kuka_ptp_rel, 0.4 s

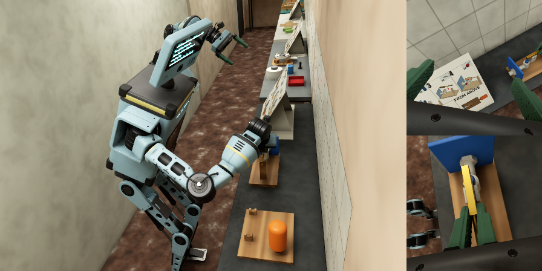R joints 88 27 -50 96 -95 88 -32, 527 -53 127, 0 57 -82, 100 1 0, 9. L joints 52 132 21 131 -59 48 8, 387 255 459, 80 -21 -56, -49 -76 -43, 110. Torso joints 415. Base. Camera 663 -1197 887, -29 82 -50, 96 26 -13

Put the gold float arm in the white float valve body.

R: PTP_REL {A1 -0.20, A2 -0.01, A3 -0.10, A4 -0.14, A5 -0.15, A6 -0.19, A7 -0.23}
R: GRIP(0.0)
